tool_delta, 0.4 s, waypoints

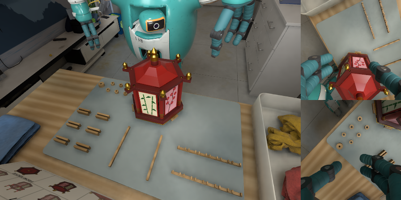R -252 291 586, 1 100 -4, 50 -4 -86, 30, tips 0 -24 145, 12 23 146, -12 23 147. L 168 197 351, 0 100 0, -72 0 -69, 61, tips 0 40 145, 12 -38 147, -12 -39 147. Base. Camera 1340, -5 74 67, 100 7 0

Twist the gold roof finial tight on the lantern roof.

R500500501500500500500t500501500i500500500m500501500 L527493500501500486499t500500500i500499500m500499500 B500500500
